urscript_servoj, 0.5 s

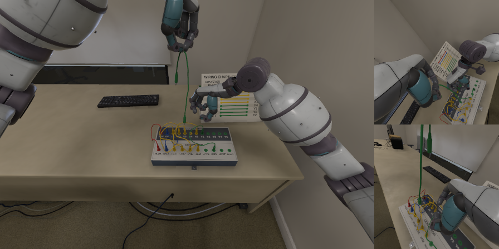R joints 74 39 -36 118 69 -80 30, 654 -46 248, -20 31 -93, 83 56 0, 12, tips 24 35 133, 26 81 135, 9 55 93. L joints 113 32 -49 114 76 -99 38, 646 13 501, -1 -1 -100, -81 58 0, 0, tips 24 -48 134, 28 -64 135, 9 -55 79. Torso joints 415. Base. Head 0 45. Camera 225 0 629, 71 0 -71, 0 -100 0
servoj([1.2982, 0.6726, -0.6365, 2.0541, 1.2039, -1.3961, 0.5202]) # right
rq_move(229) # right
set_thumb([0.024, 0.035, 0.133]) # right
set_index([0.026, 0.081, 0.135]) # right
set_middle([0.009, 0.055, 0.093]) # right
servoj([1.9711, 0.5652, -0.8537, 1.9980, 1.3183, -1.7205, 0.6653]) # left
rq_move(255) # left
set_thumb([0.024, -0.048, 0.134]) # left
set_index([0.028, -0.064, 0.135]) # left
set_middle([0.009, -0.055, 0.079]) # left
set_torso([0.415])
set_base([0.000, 0.000, 0.0000])
set_head([-0.0009, 0.7868])

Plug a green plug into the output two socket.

rq_move(227) # right
rq_move(254) # left
set_thumb([0.025, -0.053, 0.131]) # left
set_index([0.029, -0.059, 0.133]) # left
